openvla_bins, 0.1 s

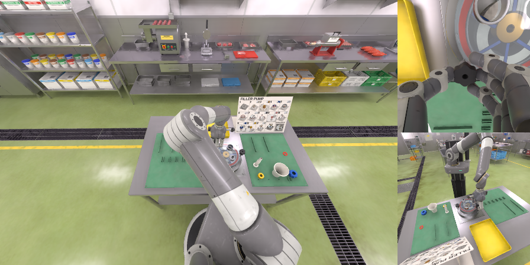R 125 64 949, 0 61 80, -9 79 -60, 33, tips 0 -27 176, 30 16 176, 0 29 179, -30 18 176. Base. Camera 910, 0 -60 -80

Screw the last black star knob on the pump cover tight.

128 128 128 128 128 128 62 128 126 128 128 129 128 128 130 128 128 129 128 128 128 128
